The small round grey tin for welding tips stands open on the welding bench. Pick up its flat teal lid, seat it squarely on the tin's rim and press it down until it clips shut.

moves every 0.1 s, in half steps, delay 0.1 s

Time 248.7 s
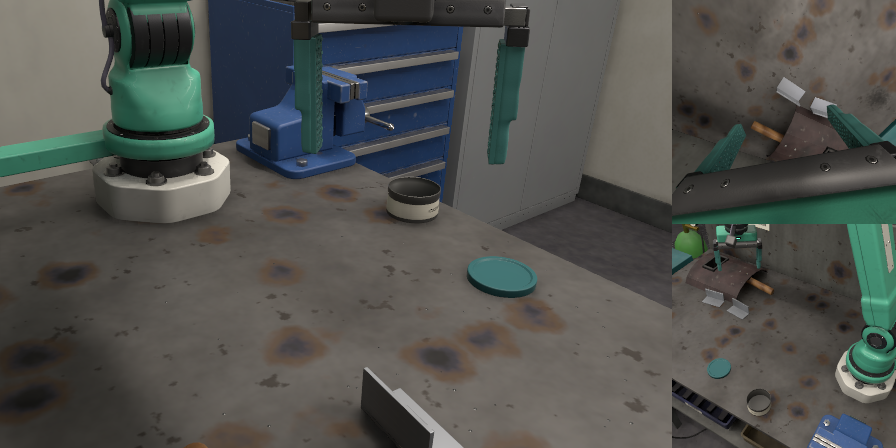C526 R512534349503600495598496483110

hold
R508504510499512498500
R519510523499530496500
R536522544497552493500
R551534562498572488500
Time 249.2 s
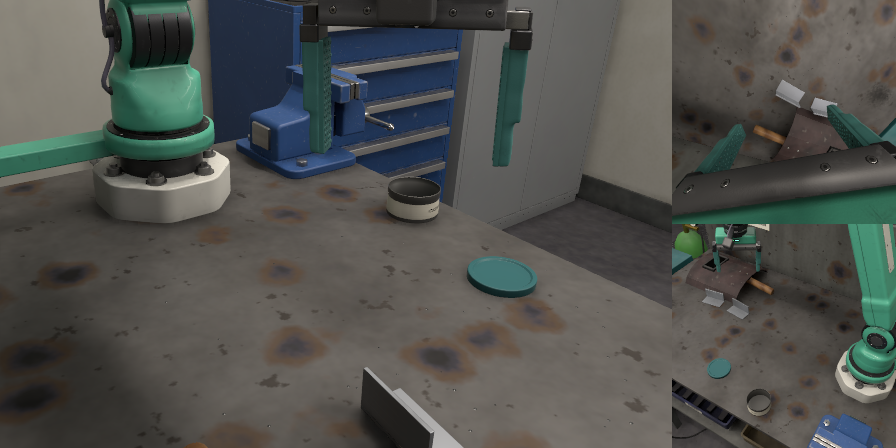C526 R514535351504600494596495473110

R562546577498584484500
R566552584499588481500
R567558590500590478500
R565566593504588477500
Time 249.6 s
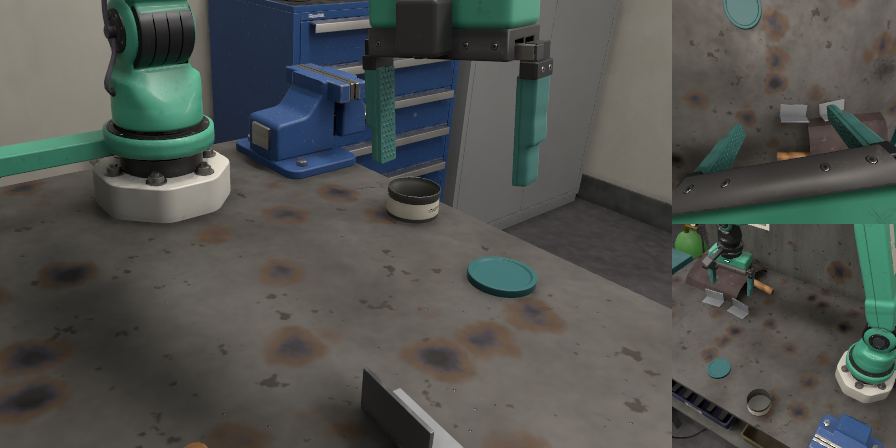C526 R524543364510599490572486432110

R564570595506586476486
R562574596510584475500
R561576597512584474500
R559580597515582473500
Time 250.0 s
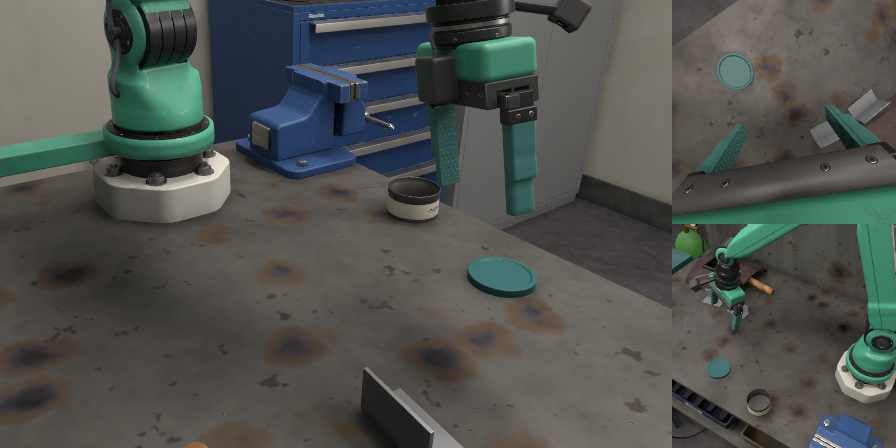C526 R535555380518598487527482405096

R555580594517580472500
R549576588518574474500
R542566576519566476500
R531552559516552481500
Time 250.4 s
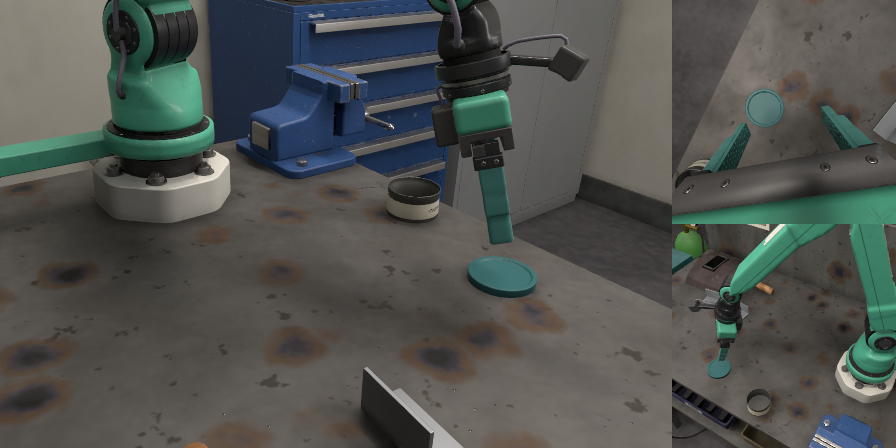C526 R544568395527595486479491403096

R522536541512536487500
R511520524508520493500
hold
hold
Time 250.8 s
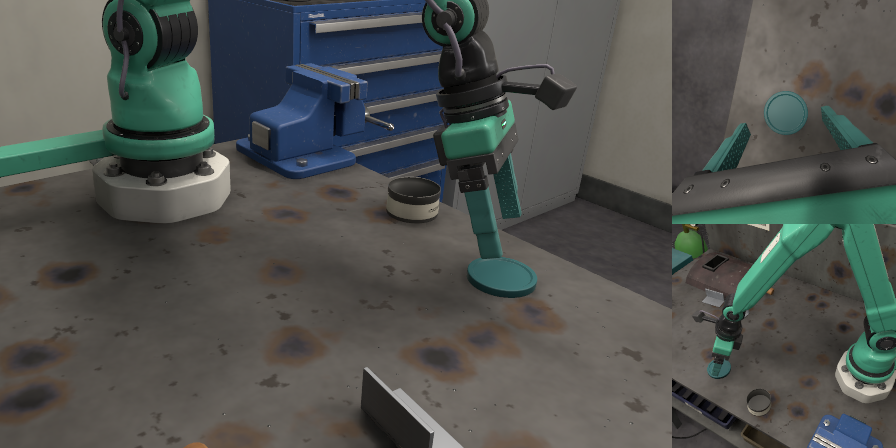C526 R547574401531594486459500409096

R501500502500500500500
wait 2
R504514499
R506532493
R510550492
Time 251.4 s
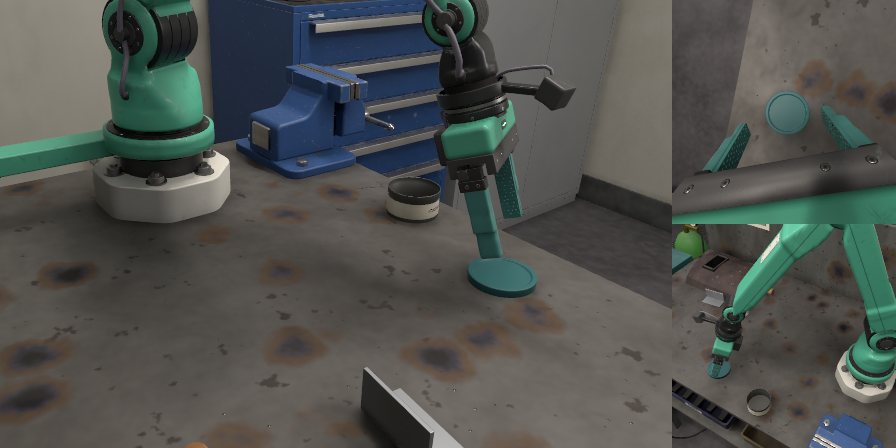C526 R547575401531594486459500409096

R511560489
R510552492
R507536495
R504516499
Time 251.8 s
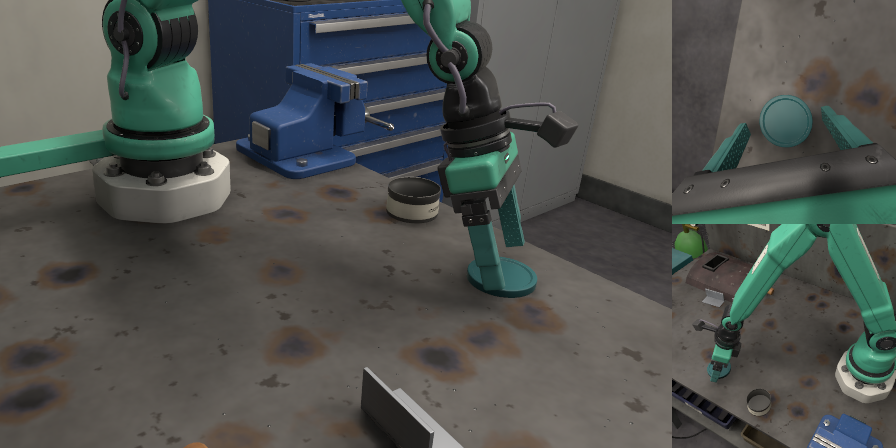C526 R549584400531594486459500409096

hold
hold
R500500500500500500460
R500500500500500500460
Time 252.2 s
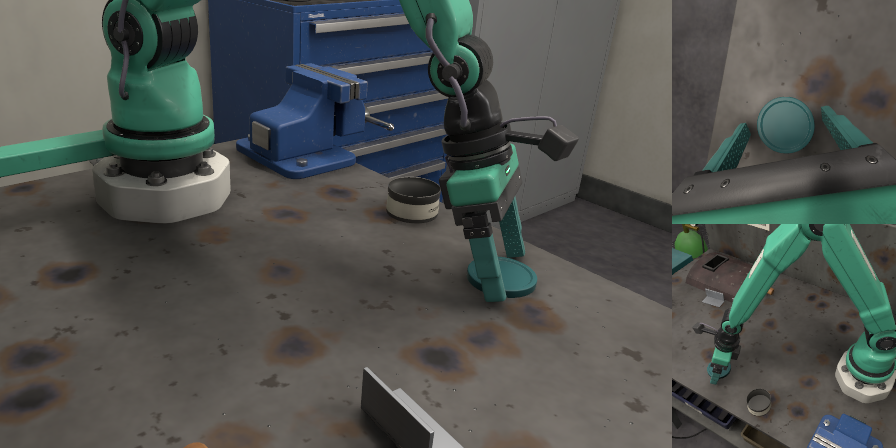C526 R549586400531594486459500409096

R500500500500500500460
R500500500500500500490
R500500500500500500490
R500500500500500500490
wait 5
R497486508
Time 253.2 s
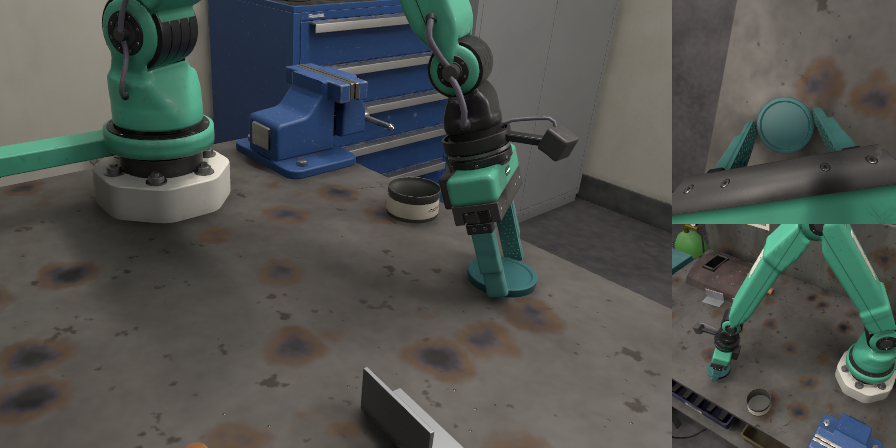C526 R549586400531594486459500409075

R495470519500496500500
R487458544500492500500
R481454567500486500500
R472458584500482500500
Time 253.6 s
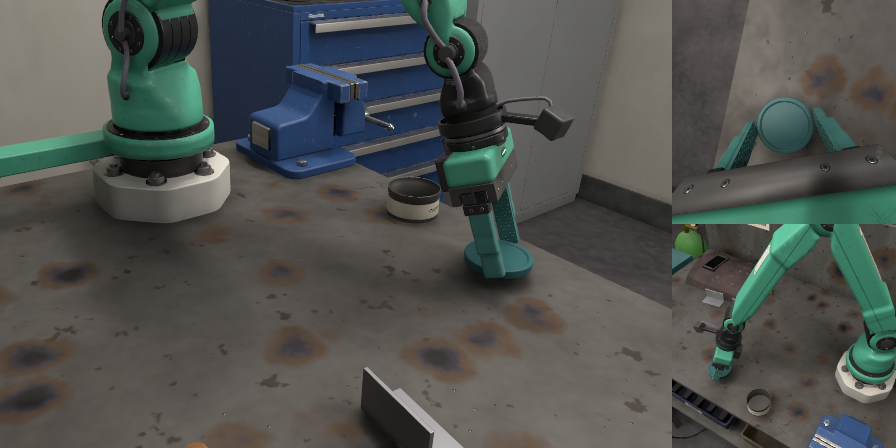C526 R548581404531594487461500408075

R467464592500480500500
R462472596500478500500
R458478597501478502500
R455482596501478502500
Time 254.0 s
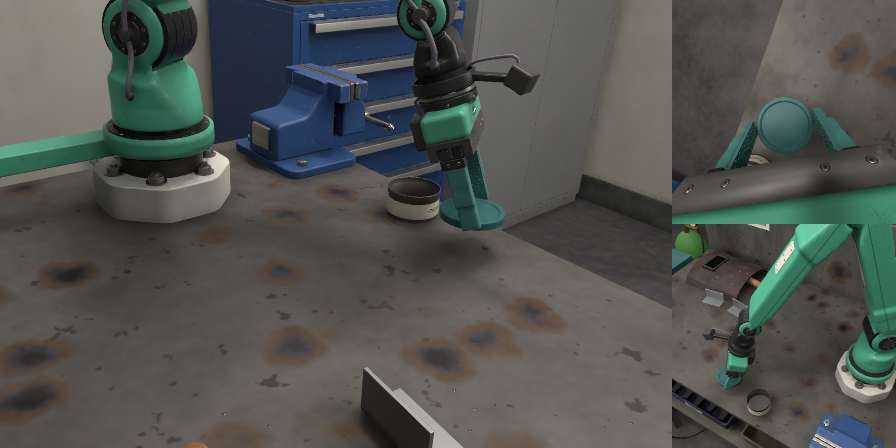C526 R542575419533594490472500404075

R450488594501478502500
R449494586500478500500
R452500576500480500500
R463504561500482500500
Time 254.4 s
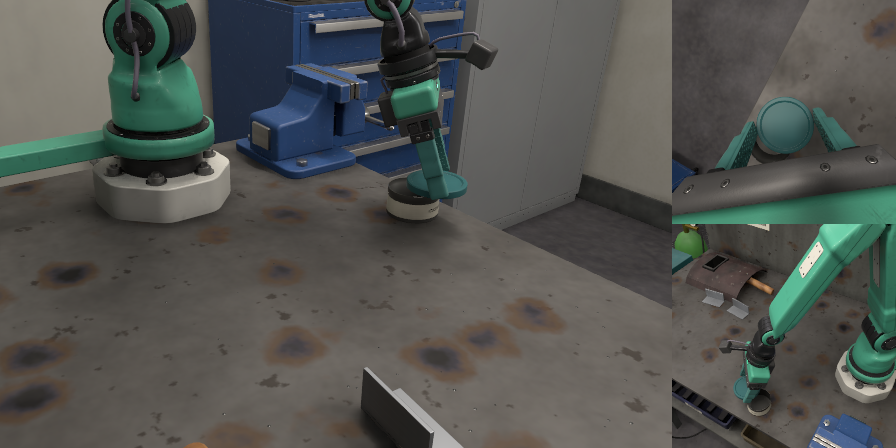C526 R534573434534594495485500401075

R474508544500488500500
R485506527500492500500
hold
hold
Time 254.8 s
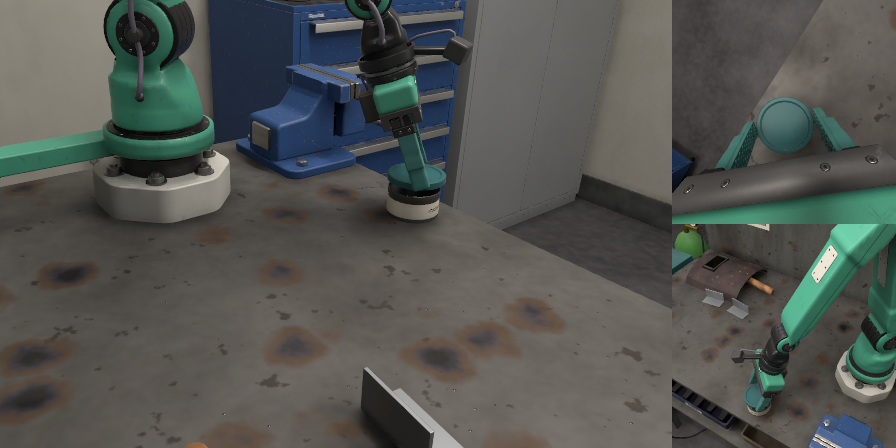C526 R529574441534594497492500400075

hold
hold
R500508500
R502514499
R500518500
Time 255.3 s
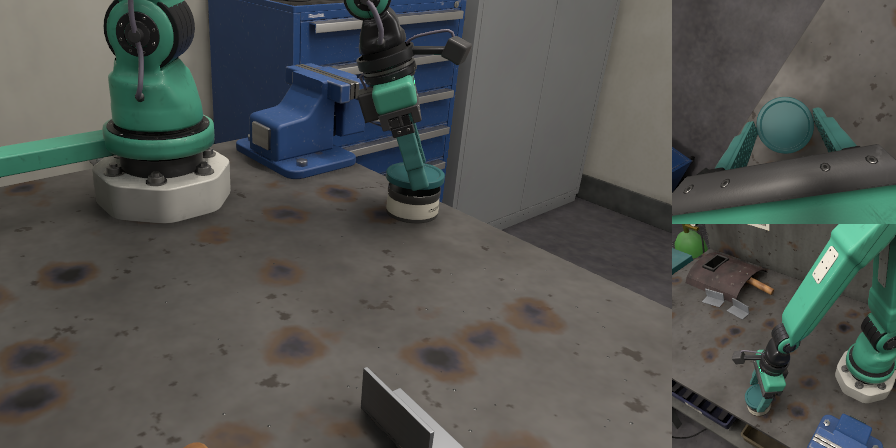C526 R529574441534594497493500400075

R502518499
R500518500
R500518500
R500514500
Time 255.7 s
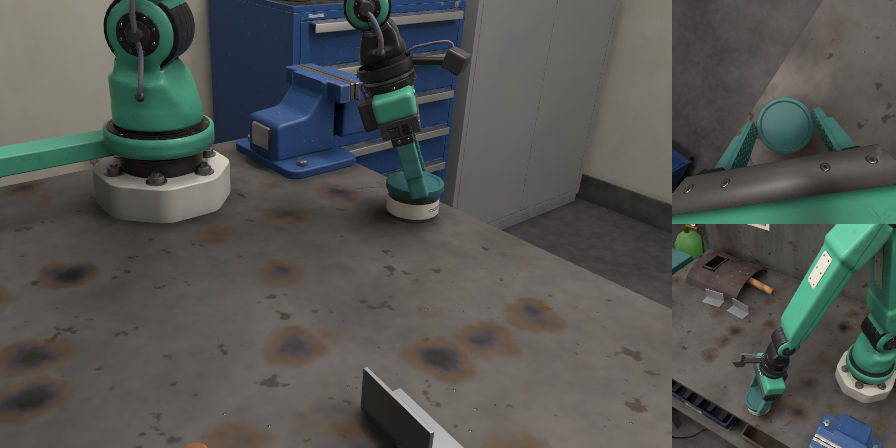C526 R529577441534594497493500400075

R500514500
R500516500
R500516500
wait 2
R500518500
hold
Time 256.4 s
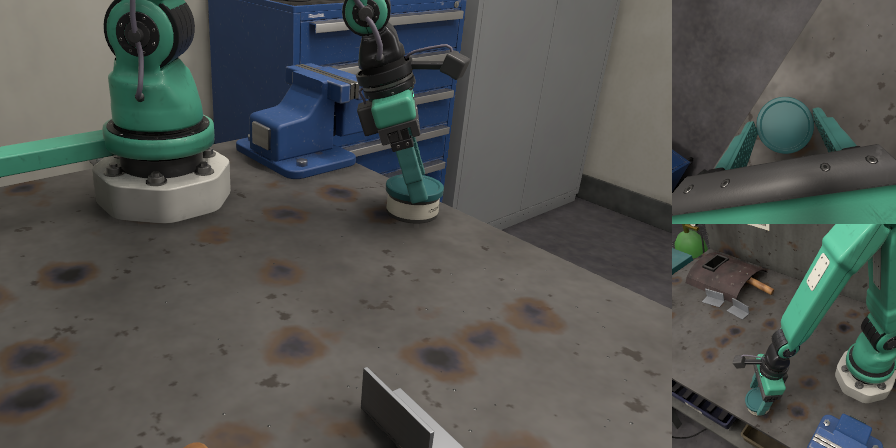C526 R529578441534594497493500400075

hold
R500508500
R500502500501500502521
R500500500
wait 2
R500496500
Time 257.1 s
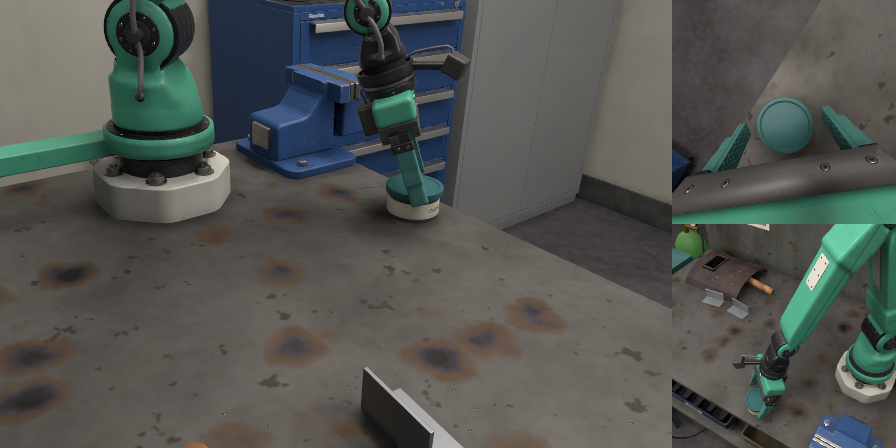C526 R529578441534594497493500400096

R498486501
R494470500
R485444501
R475424503
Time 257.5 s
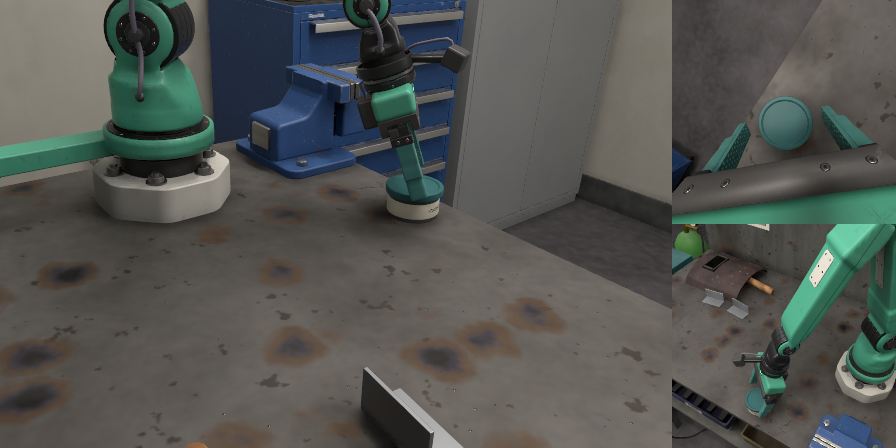C526 R529575441534594497493500400096

R469414503
R467414502
R468424501
R473438502
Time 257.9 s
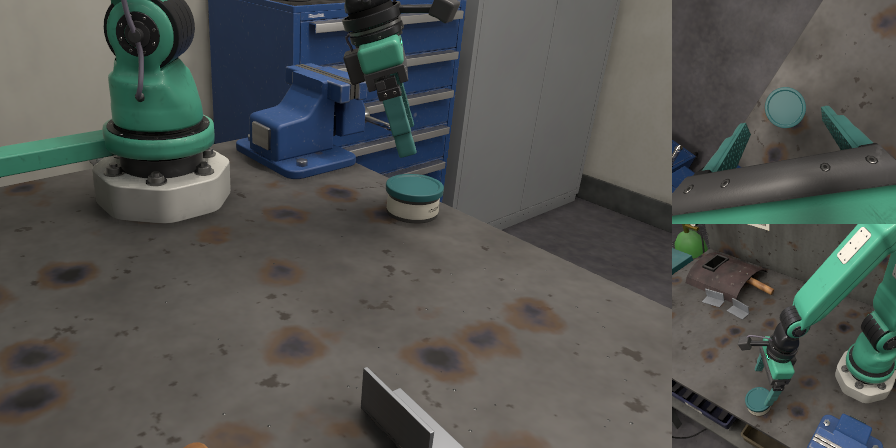C526 R524561442534594498493500400096

R481460501
hold
hold
hold
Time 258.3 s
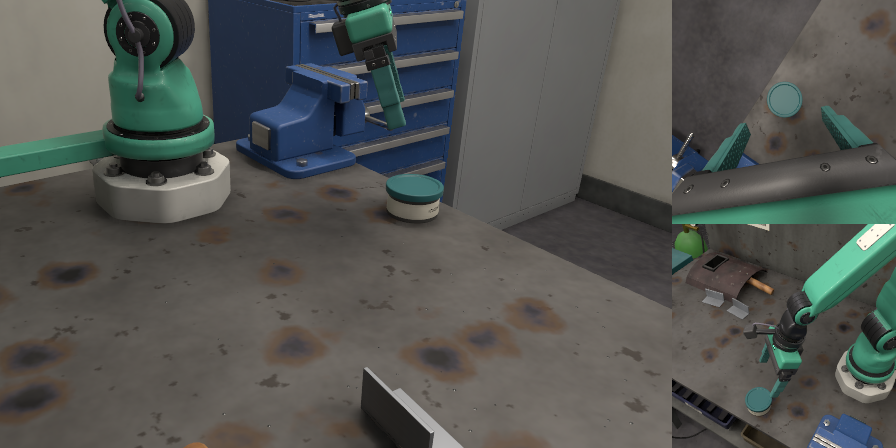C526 R520554442534594497493500400096

hold
hold
hold
hold
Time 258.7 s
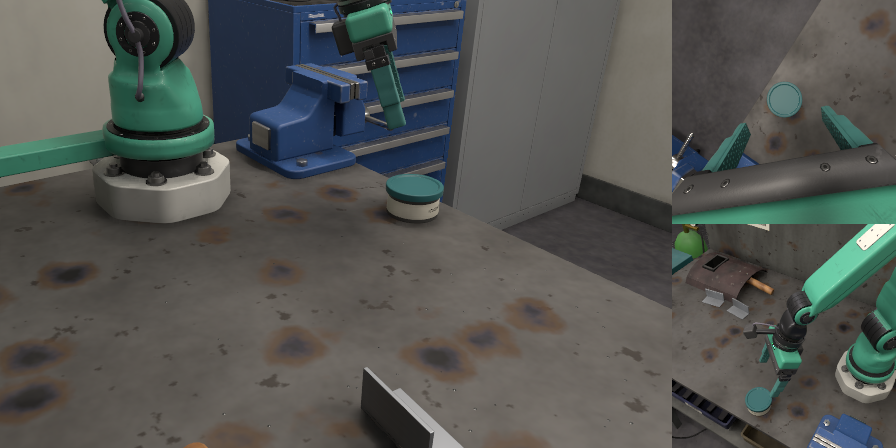C526 R520554442534594497493500400096

hold
hold
hold
hold
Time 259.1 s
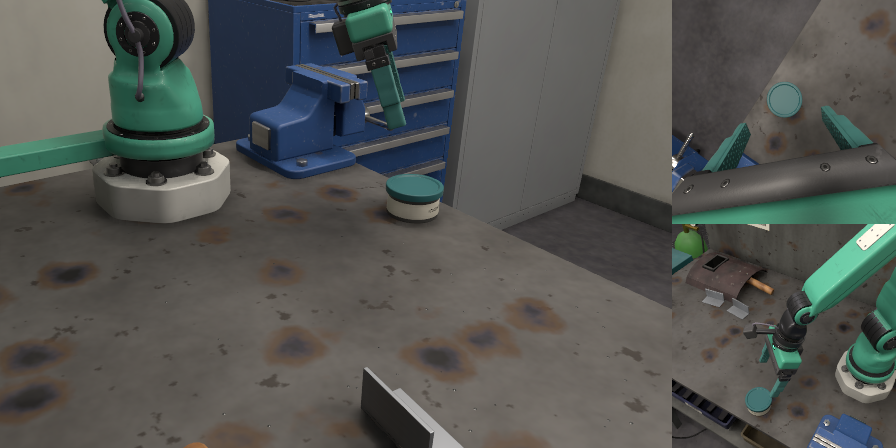C526 R520554442534594497493500400096

done
